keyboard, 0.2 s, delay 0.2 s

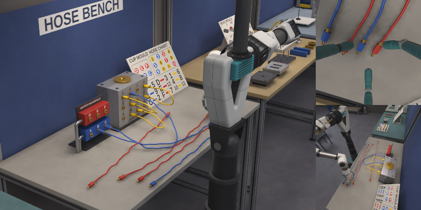R 295 1085 2455, 3 96 27, -86 -11 50, 61, tips 0 -37 200, 32 18 199, -32 18 200. Base. Camera 1159, 0 40 92, 100 0 0

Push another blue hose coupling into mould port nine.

-
